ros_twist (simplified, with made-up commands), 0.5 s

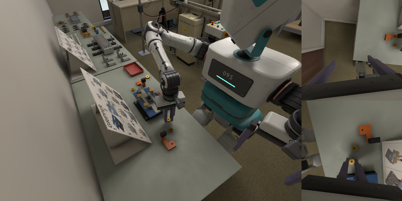R 403 -75 36, 0 0 -100, 95 -30 0, 21. L 346 293 207, 0 0 -100, 23 -97 0, 128. Base. Camera 684 266 651, -32 -60 -73, -85 52 -5

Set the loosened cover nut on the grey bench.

right_twist: {linear: {x: 0.000, y: 0.000, z: -0.034}, angular: {x: -0.01, y: 0.00, z: -0.05}}
right_gripper: {position: 0.034}
left_twist: {linear: {x: 0.000, y: 0.000, z: 0.000}, angular: {x: 0.00, y: 0.00, z: 0.00}}
left_gripper: {position: 0.128}
cmd_vel: {linear: {x: 0.000, y: 0.000}, angular: {z: 0.000}}
